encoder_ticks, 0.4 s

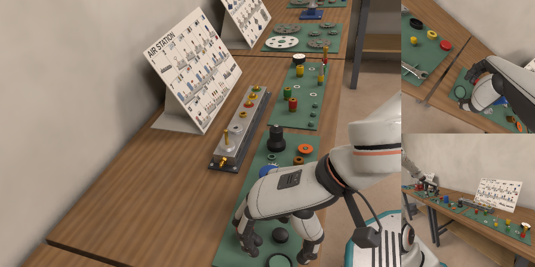R joints -56 9 98 -55 67 54, 469 433 54, 0 -1 -100, 100 0 0, 64, tips 22 23 177, 34 109 178, 9 109 178, -14 57 92, -31 56 83. Torso joints 249. Base. Camera 396 801 598, 38 -72 -58, -92 -37 -13
1407,2147,3163,1419,2812,2661,64,22,23,177,34,109,178,9,109,178,-14,57,92,-31,56,83,249,0,0,2048

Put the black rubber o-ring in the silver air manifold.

1406,2155,3172,1424,2787,2680,66,21,22,177,34,110,178,9,110,178,-14,57,94,-29,55,85,249,0,0,2048
